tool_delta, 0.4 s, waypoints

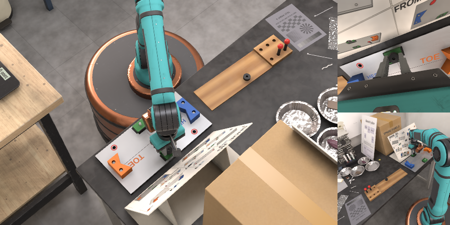R -59 1477 726, 0 100 0, -82 0 -57, 27. Camera 1528, -3 86 51, 100 4 0

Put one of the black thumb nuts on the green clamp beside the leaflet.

R499499499500500457515
